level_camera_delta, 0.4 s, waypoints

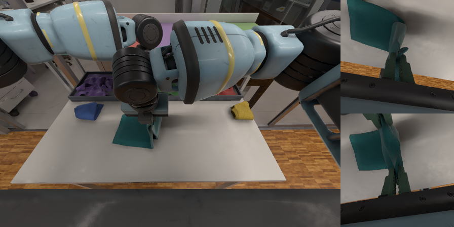R -61 323 240, 0 95 30, 100 0 0, 7. L -64 323 341, 0 99 -13, 100 0 0, 9. Base. Head 0 52. Camera 1337, 0 78 62, 100 0 0

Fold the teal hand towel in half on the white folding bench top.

R550560500499499500498 L550560500501500501496 B500500500 E500499
